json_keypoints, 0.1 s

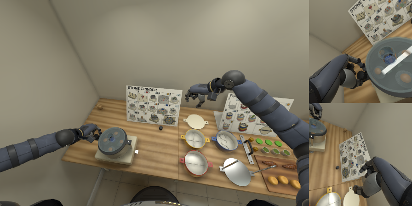R 530 -200 377, 0 0 -100, 70 71 0, 27, tips 14 18 124, 15 75 126, 6 44 74, -10 40 66, -22 39 60. L 437 353 175, -1 -1 -100, -99 11 1, 6, tips 0 -31 125, 32 -60 125, 7 -44 70, -10 -42 62, -22 -40 56. Base. Head 0 49. Camera 128 0 833, 66 0 -75, 0 -100 0
{"right": {"points": [530.4, -199.3, 496.7, 513.8, -216.2, 376.7, 546.6, -182.9, 376.6], "thumb": [14.3, 17.8, 124.0], "index": [15.0, 75.4, 125.6], "middle": [6.1, 43.5, 74.2], "ring": [-9.8, 40.2, 65.6], "little": [-21.5, 39.5, 59.7]}, "left": {"points": [438.4, 354.1, 295.3, 424.3, 354.8, 175.4, 450.5, 351.9, 175.2], "thumb": [0.2, -30.8, 124.7], "index": [31.7, -59.7, 125.0], "middle": [6.8, -44.5, 69.9], "ring": [-9.8, -42.0, 62.4], "little": [-21.6, -40.3, 56.0]}, "base": [0.0, 0.0, 0.000], "head": [0.001, 0.850]}

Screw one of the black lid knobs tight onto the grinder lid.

{"right": {"points": [531.0, -199.1, 496.6, 514.2, -216.1, 376.6, 547.3, -182.6, 376.5], "thumb": [13.6, 17.0, 124.0], "index": [14.9, 75.1, 125.6], "middle": [6.0, 43.7, 74.4], "ring": [-9.8, 40.0, 65.3], "little": [-21.8, 39.6, 59.1]}, "left": {"points": [439.3, 353.9, 295.3, 421.5, 354.9, 175.4, 455.3, 351.0, 175.2], "thumb": [7.5, -25.2, 124.3], "index": [23.5, -67.1, 125.0], "middle": [6.7, -44.5, 69.6], "ring": [-9.8, -42.0, 62.5], "little": [-21.3, -40.3, 55.6]}, "base": [0.2, 0.0, 0.000], "head": [-0.001, 0.848]}
